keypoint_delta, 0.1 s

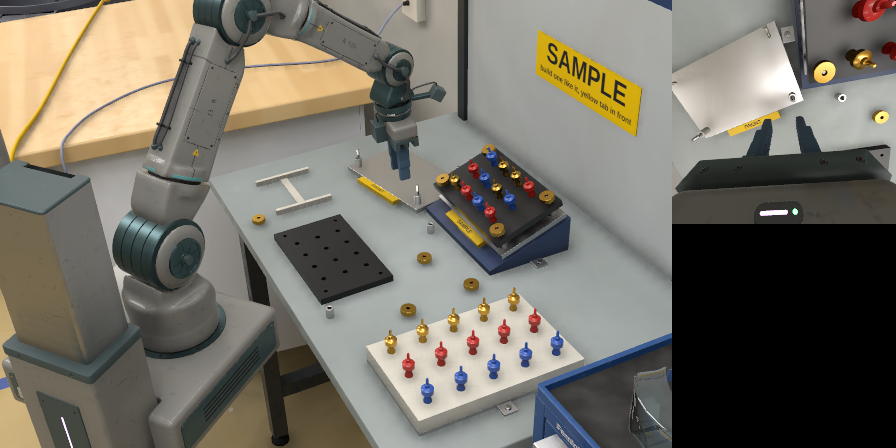R 60 892 1530, 6 100 4, 31 2 -95, 33. Base. Camera 1782, -4 55 83, 100 7 0

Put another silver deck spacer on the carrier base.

R524520449506500499508499499 B500500500
